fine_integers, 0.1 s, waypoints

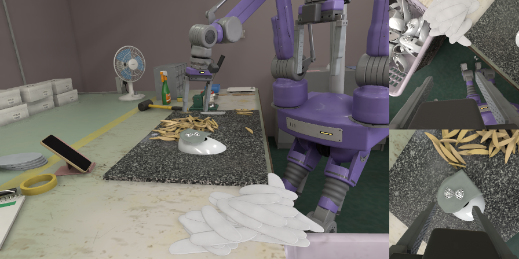R 437 -180 149, 10 -13 -99, -98 15 -12, 68. L 360 210 289, 0 0 -100, 0 -100 0, 80. Camera 922 566 357, -51 -80 -31, -83 55 -6
43746,-18049,14880,20246,-23805,2645,6844,35998,21016,28921,31416,6,0,8000

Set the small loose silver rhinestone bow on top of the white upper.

done
